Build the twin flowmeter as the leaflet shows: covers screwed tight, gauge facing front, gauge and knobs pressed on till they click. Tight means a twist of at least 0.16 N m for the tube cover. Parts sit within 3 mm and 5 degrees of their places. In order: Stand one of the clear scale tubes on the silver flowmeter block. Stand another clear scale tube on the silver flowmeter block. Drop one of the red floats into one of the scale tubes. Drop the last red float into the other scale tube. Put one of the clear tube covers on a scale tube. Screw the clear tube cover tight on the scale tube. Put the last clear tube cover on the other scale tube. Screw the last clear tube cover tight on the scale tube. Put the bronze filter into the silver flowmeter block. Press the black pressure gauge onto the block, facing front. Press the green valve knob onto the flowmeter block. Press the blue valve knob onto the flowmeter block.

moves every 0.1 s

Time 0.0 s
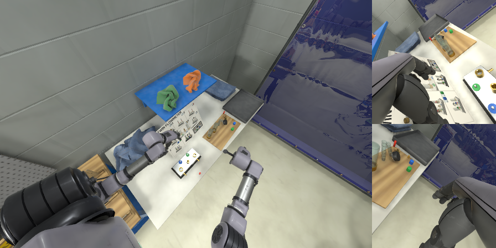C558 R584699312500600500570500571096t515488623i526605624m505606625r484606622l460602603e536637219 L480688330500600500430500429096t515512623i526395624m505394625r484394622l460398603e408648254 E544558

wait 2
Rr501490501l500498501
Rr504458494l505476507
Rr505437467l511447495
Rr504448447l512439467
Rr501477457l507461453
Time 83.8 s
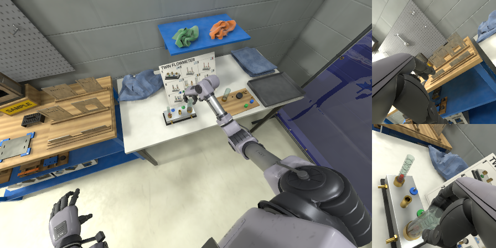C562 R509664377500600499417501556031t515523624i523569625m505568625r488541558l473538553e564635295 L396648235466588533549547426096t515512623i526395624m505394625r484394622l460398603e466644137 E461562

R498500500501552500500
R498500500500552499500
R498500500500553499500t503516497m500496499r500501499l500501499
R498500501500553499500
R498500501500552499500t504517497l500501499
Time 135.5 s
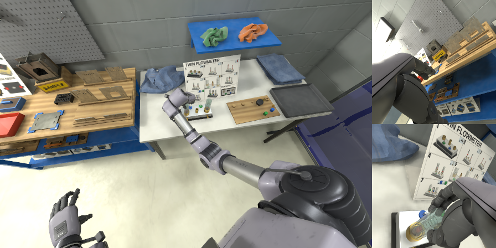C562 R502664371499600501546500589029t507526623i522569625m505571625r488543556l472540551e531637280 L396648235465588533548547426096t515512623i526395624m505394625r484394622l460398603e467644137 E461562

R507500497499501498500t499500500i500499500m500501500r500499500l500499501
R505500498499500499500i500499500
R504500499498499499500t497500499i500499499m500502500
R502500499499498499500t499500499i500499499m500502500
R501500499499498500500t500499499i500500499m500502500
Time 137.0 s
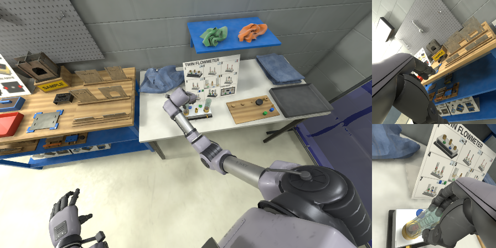C562 R503663371501600499544500590032t515524625i523571626m505570626r489540566l473537559e531637281 L396648235465588533549547426096t515512623i526395624m505394625r484394622l460398603e466644137 E461562

Rt501508498i500496499m500497499r500500499l500500499
Rt502520494i499491497m500495497r500500497l500500498
Rt503525491i499488496m500493495l500500497
R500500500500510500500t502519494i499490497m500495497r500500497
R500500501500528500500t503520494i499486497m500491497r500500497l500500498
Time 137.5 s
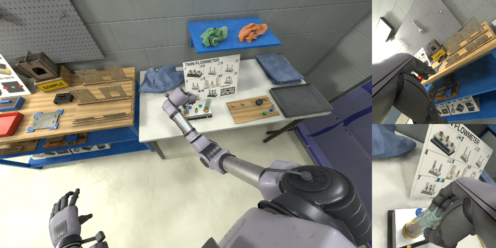C562 R503664371500600499554501584029t512526623i523572625m505569624r489540562l473537556e530637281 L396648235465588533549547426096t515512623i526395624m505394625r484394622l460398603e466644137 E461562

R500500501501530500500t504523494i499484497m500490498l500500498
R501500500501516499500t508526492i499483496m500489497r500500497l500500498
Rt511530490i499483495m500489496r500501497l500500498
Rl500501498
Rt512530489r500501497l500501498
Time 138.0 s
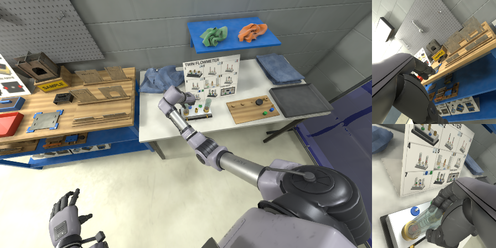C562 R503664371501600500570499571027t509526623i523570625m505567624r488541558l473538553e526633284 L396648235465588533549547426096t515512623i526395624m505394625r484394622l460398603e466644137 E461562

R500500500500505500500t513530489r500501498
R500500500500512500500
R500499501500513500500r500501499l500501499
hold
Rt514530489i498483495m500491497
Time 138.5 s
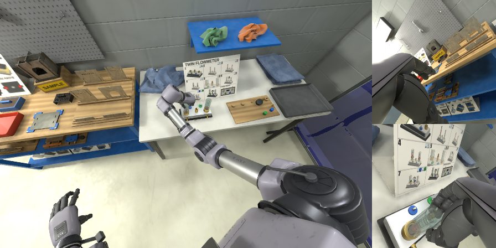C562 R503664371501600500579500562027t510526623i523570625m505566624r488543556l472539551e524630286 L396648235465588533549547426096t515512623i526395624m505394625r484394622l460398603e467644137 E461562

hold
hold
R500500502500500500500t508516496i499491498m500495498
R500500502500499500500t499500500i500499500m500501500
R500500501500499500500i500501500
R499500501500499500500t501500500i500501500m500501500
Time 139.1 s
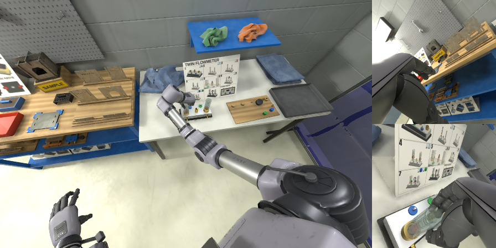C562 R503664371501600499577500563030t508524624i523571625m505567624r488543556l472539551e524630286 L396648235465588533549547426096t515512623i526395624m505394625r484394622l460398603e466644137 E461562

R499500500500498500500t501500500i500501500m500501500
Ri500501500m500502500
R500500501500499500500t502496500i500505500m500505500r500500501
Rt504490500i501509500m500511501r500498505l500499504
Rt506487500i501510500m500512501r500499505
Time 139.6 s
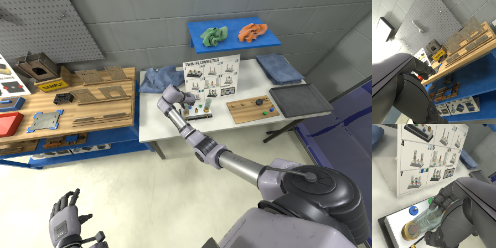C562 R503664371501600499576500565040t511520624i523576625m505573624r488542557l473539552e525631286 L396648235465588533549547426096t515512623i526395624m505394625r484394622l460398603e466644137 E461562

Rt504492501i501506500m500507501r500499505l500499505
R500499499t502498500i500501500r500499505l500499504
R500493500i500498500r500499505l500499504
R500485500t500503500i500499500m500499500
R501478501t500506500i500497500m500496500
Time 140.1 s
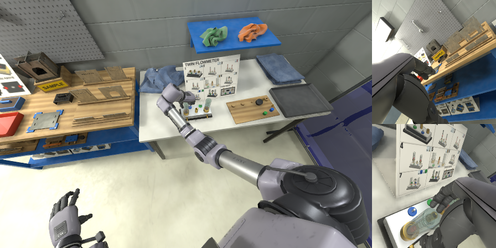C562 R503660371501600499576500565052t515513624i524581625m505580625r489540565l473537559e524630286 L396648235465588533549547426096t515512623i526395624m505394625r484394622l460398603e466644137 E461562

R502475501t500508500i499494500m500493500
R512475502t500510500i499491500m500490500
R526478505t500503500i499489500m500495500
R539485508t500502500i500495500m500495500
R548492511t500502500i500496500m500497500
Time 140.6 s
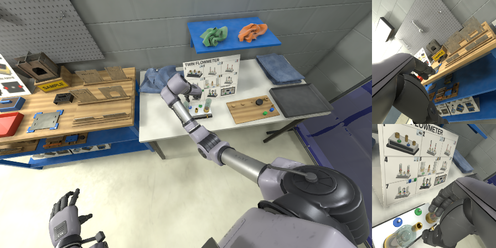C562 R514649373501600500576500565033t515522624i522569625m505570625r489540566l473537559e530631290 L396648235465588534549547426096t515512623i526395624m505394625r484394622l460398603e466644137 E461562

R551498512
R551502511500500500500t500499500i500499500m500499500
R550503510t501507499i500495499m500496499r500500499l500500499
R550503511t500501500i500499500m500500499r500500501l500501500
R550503511t500503500i500498500m500498500r500499500
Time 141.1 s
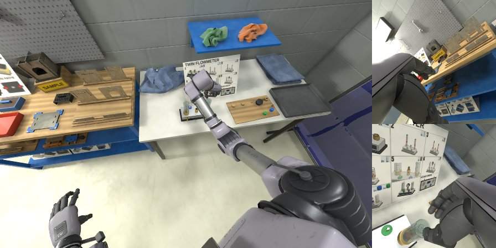C562 R542649379501600499576500565024t515527624i522566625m505566625r489540565l473538559e554635296 L396648235466588534549547426096t515512623i526395624m505394625r484394622l460398603e466644137 E461562

R551504510t500499501i500502501m500502501r500500501l500500501
R552506510i500502500
R551507511
R545506510
R535504508
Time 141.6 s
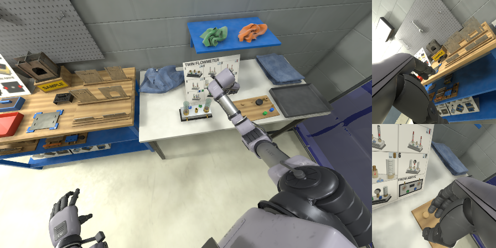C562 R569652385501600499576500565027t515526625i522568625m505568626r489540566l473538560e582631298 L396648235466588534549547426096t515512623i526395624m505394625r484394622l460398603e466644137 E461562

R519502504
R506501501
hold
hold
hold
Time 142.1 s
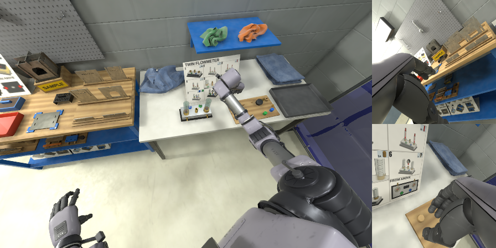C562 R574653386501600500576500565027t515526625i522568625m505568626r489540566l473538560e587629298 L396648235465588533549547426096t515512623i526395624m505394625r484394622l460398603e466644137 E461562

B500494494
B501480482
B502465468
B502455458
B501454457
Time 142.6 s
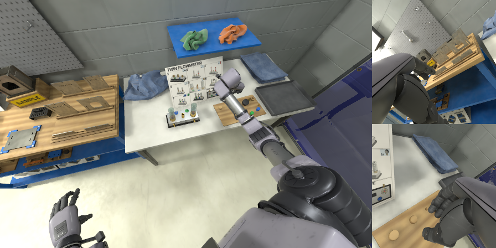C562 R574653386501600500576499565027t515526625i522568625m505568626r489540566l473538560e584629297 L396648235465588534549547426096t515512623i526395624m505394625r484394622l460398603e465644134 E461562

B501459463
R499501498 B501473475
hold
hold
hold
